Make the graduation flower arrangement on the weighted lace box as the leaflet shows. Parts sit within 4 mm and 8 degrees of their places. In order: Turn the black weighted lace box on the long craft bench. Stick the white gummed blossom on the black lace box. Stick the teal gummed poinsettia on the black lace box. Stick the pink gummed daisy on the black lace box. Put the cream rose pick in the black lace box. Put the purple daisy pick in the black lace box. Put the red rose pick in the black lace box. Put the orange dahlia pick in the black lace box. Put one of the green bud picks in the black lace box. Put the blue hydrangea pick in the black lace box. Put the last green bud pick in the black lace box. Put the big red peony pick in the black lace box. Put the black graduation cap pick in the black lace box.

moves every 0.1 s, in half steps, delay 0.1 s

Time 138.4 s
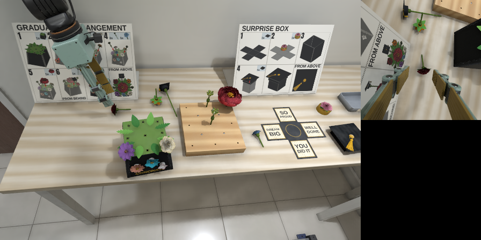C553 R439646385529595493519487403070e397456349

R503510478510476503500
R503518484508482503500
R507530488504488502500
R512540495
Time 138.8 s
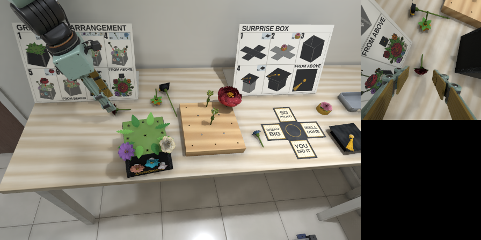C553 R440649381528596503534493406070e401454346

R514540499500498500500
R510538499
R508534499
R504520498
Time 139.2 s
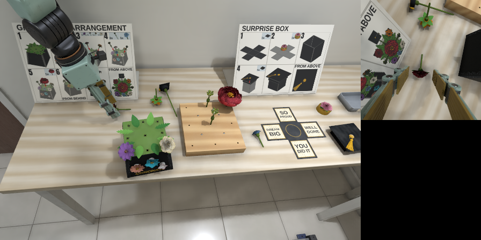C553 R443657381528596503536493407070e406461349

R502508500
hold
R500500502500500500468
R500500502
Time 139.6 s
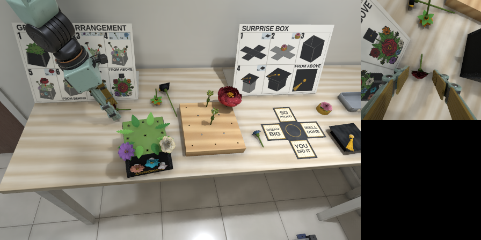C553 R443659381528596504536493407070e407463350

hold
hold
hold
R500488500
